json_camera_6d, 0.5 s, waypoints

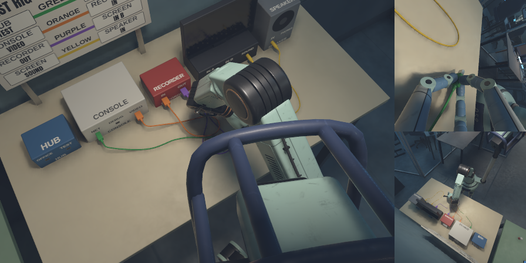R 214 -23 1189, 80 29 52, 25 63 -74, 7, tips 0 -15 147, 5 3 143, -12 8 146. Base. Camera 1113, -2 -43 -90
{"arm": {"position": [0.214, -0.023, 1.189], "rotation": [0.541, -0.722, -0.431, 0.250, 0.627, -0.737], "gripper": 0.007, "thumb": [0.000, -0.015, 0.147], "index": [0.005, 0.003, 0.143], "middle": [-0.012, 0.008, 0.146]}, "base": [0.000, 0.000, 0.000]}

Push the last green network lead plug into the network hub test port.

{"arm": {"position": [0.213, -0.027, 1.182], "rotation": [0.541, -0.722, -0.431, 0.248, 0.627, -0.738], "gripper": 0.000, "thumb": [0.000, -0.006, 0.142], "index": [0.004, 0.002, 0.142], "middle": [-0.004, -0.003, 0.141]}, "base": [0.000, 0.000, 0.000]}
